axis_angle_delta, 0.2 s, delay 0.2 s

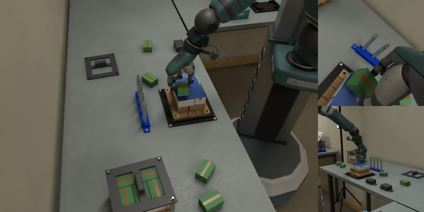R 350 -434 121, -2 20 -98, 41 -89 -19, 22, tips 15 21 124, 15 71 126, 7 44 63. Base. Camera 1054 -329 769, -67 -18 -72, -25 97 -1

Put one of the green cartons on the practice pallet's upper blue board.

position: 0.4 0.2 -0.9; rotation: -0.02 0.03 1.00 0.5; gripper: 0.7; thumb: 0.2 1.0 -0.2; index: 0.1 -1.1 -0.2; middle: 0.0 0.1 0.0
base: 0.0 0.0 0.0
